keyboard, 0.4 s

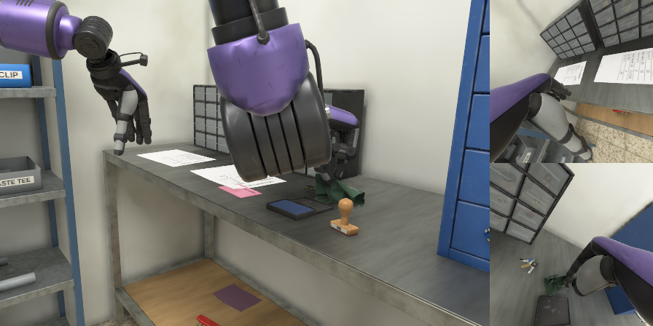R 240 248 981, 20 98 1, 94 -19 28, 0, tips 27 72 216, 29 97 218, 12 79 110, -17 75 98, -39 74 89. L -348 198 1160, 0 100 0, -11 0 -99, 168, tips 26 19 216, 37 -182 218, 7 -183 219, -22 -184 213, -49 -181 180. Camera 1207, 0 22 98, 100 -1 0

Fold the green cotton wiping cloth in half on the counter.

R> d2 r3 s9 k5 q11 j10
